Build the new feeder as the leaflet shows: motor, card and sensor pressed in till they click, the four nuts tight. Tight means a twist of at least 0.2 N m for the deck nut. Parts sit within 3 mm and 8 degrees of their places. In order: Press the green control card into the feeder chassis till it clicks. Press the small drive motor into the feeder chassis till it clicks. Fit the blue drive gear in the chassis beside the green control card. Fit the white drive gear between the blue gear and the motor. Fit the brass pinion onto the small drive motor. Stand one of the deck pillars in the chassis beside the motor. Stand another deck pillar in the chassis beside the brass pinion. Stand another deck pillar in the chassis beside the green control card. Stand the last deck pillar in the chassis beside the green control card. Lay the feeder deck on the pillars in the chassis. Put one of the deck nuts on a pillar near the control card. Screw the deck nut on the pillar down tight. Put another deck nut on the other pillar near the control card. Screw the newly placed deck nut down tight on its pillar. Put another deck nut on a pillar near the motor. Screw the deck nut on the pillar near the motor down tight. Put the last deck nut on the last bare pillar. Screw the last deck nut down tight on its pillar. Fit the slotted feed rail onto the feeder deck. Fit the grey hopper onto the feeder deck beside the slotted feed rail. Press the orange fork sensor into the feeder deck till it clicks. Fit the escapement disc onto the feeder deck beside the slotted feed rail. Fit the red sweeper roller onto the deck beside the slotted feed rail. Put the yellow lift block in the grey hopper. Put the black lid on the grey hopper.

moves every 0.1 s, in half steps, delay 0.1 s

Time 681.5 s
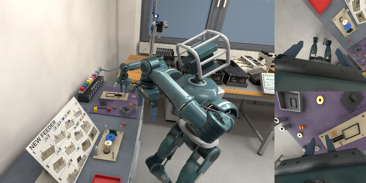C528 R484678570502600500407502537033e552616595 L520612406500600501461499592110e565591360

R542500590500506500500
R544500591500506500500
R542500590e550494496
R542498588502504500500e542500496
R539500586502506500500
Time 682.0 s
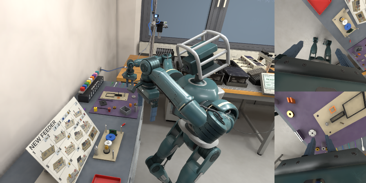C528 R496679594501600499409501542033e569611595 L520612406500600501460499592110e565591360

R537502576500506500500
R528514560
R519524543502502500500
R511526524502502500500
R506524509
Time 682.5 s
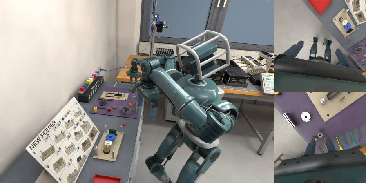C528 R503682610501600500411501545033e575611595 L520612406500600501461499592110e565591361

R502520502
R500512500
hold
R500502500
hold
hold
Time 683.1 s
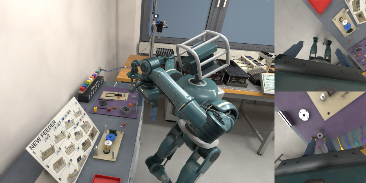C528 R504685611501600500411501545033e575612595 L520612406500600501461499592110e565591361

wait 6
R500504498
R500508498
R499516496
R499522496e496512503
R499526496
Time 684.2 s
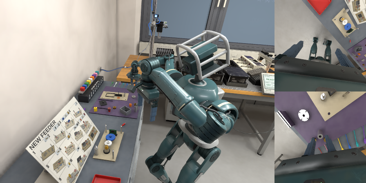C528 R504687611501600500411501545033e574612595 L520612406500600501461499592110e565591361

R500526500
R500524500
R500520500
R500514500
R500510500
